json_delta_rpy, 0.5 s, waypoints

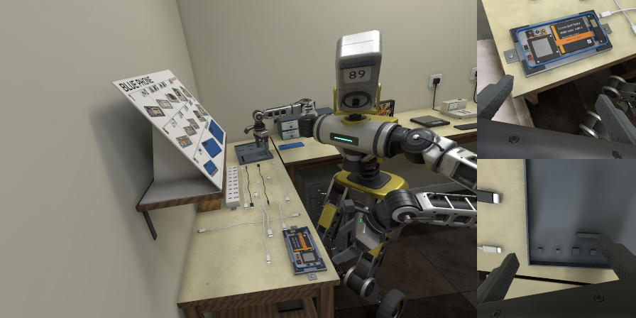R 69 -577 63, 0 0 -100, -18 -98 0, 104. L 403 193 68, 27 -55 -79, -90 -44 0, 108. Base. Camera 860 498 612, -45 -80 -41, -82 55 -17

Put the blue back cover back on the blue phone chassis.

{"right": {"position": {"x": -1.2, "y": -0.6, "z": 0.0}}, "left": {"position": {"x": 0.7, "y": -0.9, "z": -0.1}, "rotation": {"roll": 0.1, "pitch": 0.0, "yaw": 0.0}}, "base": {"forward": 0.0, "left": 0.0, "turn_left": -14.8}}
